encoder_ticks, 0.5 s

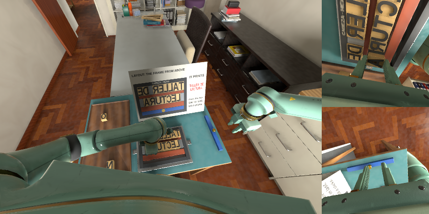R joints 88 58 -115 109 -125 74 -72, 400 -299 130, 0 0 -100, -96 -30 0, 30. L joints 30 21 -70 112 88 -142 57, 270 93 63, -5 17 -98, -95 -30 0, 41. Torso joints 409. Base. Camera 114 9 654, 56 8 -83, 13 -99 0
3048,2703,739,3285,629,2889,1223,30,2387,2292,1255,3326,3046,430,2696,41,409,0,0,2048

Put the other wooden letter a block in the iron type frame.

3048,2703,739,3285,630,2889,1223,30,2372,2283,1259,3303,3001,464,2657,31,409,0,0,2048
